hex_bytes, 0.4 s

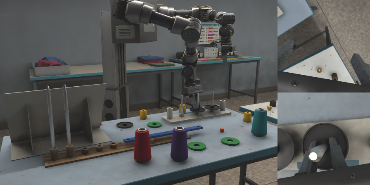R 330 423 1467, 23 89 -39, -86 0 -51, 22. L 570 212 1763, 0 100 0, 35 0 94, 110. Camera 485, 0 22 98, 100 2 0

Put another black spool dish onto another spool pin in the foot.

800800800800800800962800800800800800800000
